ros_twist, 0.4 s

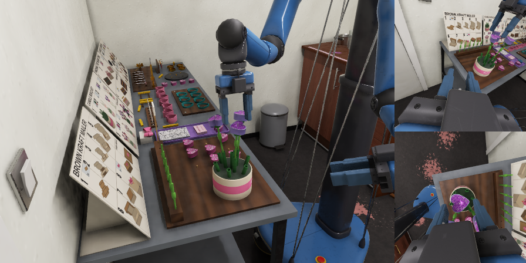R 542 167 290, 3 19 -98, 99 -13 1, 57. L 451 450 257, 70 -63 -34, -67 -74 0, 30. Base. Camera 899 829 660, -30 -83 -48, -93 37 -6

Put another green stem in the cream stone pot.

right_twist: {linear: {x: 0.001, y: -0.006, z: 0.021}, angular: {x: 0.00, y: 0.00, z: 0.00}}
right_gripper: {position: 0.057}
left_twist: {linear: {x: 0.000, y: 0.000, z: 0.000}, angular: {x: 0.00, y: 0.00, z: 0.00}}
left_gripper: {position: 0.030}
cmd_vel: {linear: {x: 0.000, y: 0.000}, angular: {z: 0.000}}
